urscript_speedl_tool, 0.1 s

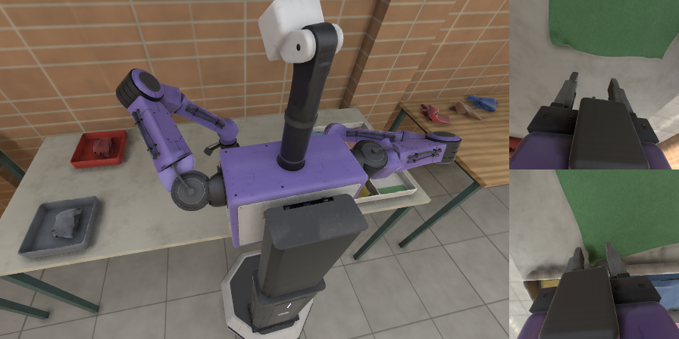R 298 809 705, -21 98 -6, -29 0 96, 43. L -85 783 690, 1 100 1, 34 0 -94, 58. Base. Camera 1667, 2 76 65, 100 -3 0

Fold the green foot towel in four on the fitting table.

speedl(in_tool([0.011, 0.071, -0.035, -0.01, -0.15, 0.00]), a=5) # right
rq_move(130) # right
speedl(in_tool([0.000, 0.000, 0.000, 0.00, 0.00, 0.00]), a=5) # left
rq_move(98) # left
set_base([0.000, 0.000, 0.00])
